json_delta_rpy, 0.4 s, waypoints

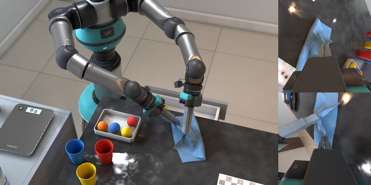R 602 55 776, 43 59 -69, -23 -66 -71, 2. L 668 57 807, 42 -39 -82, 9 -88 46, 2. Camera 1386 -457 1923, -63 29 -72, 45 89 -3

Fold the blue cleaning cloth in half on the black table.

{"right": {"position": {"x": 0.0, "y": 4.6, "z": 4.0}, "rotation": {"roll": -0.2, "pitch": 0.3, "yaw": 0.4}, "grip": 0.22}, "left": {"position": {"x": -0.6, "y": 1.0, "z": -1.0}, "rotation": {"roll": -0.4, "pitch": 0.1, "yaw": 0.4}, "grip": 0.01}}
